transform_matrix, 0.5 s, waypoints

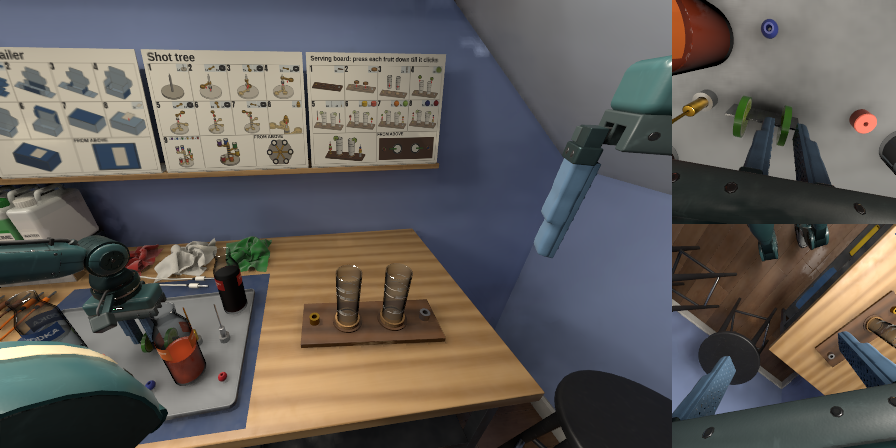R 337 -101 406, 0 0 -100, 0 100 0, 110. L 250 556 51, 0 0 -100, -59 81 0, 21. Base. Head 26 29. Camera 111 40 512, 79 38 -48, 43 -90 0
right matrix: -1.000 0.001 0.000 0.337 0.001 1.000 0.002 -0.101 0.000 0.002 -1.000 0.406; gripper: 0.110
left matrix: -0.810 -0.587 0.003 0.250 -0.587 0.810 0.000 0.556 -0.003 -0.002 -1.000 0.051; gripper: 0.021
base: 0.000 0.000 0.000
head: 0.450 0.499

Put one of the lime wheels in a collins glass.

left gripper: 0.000
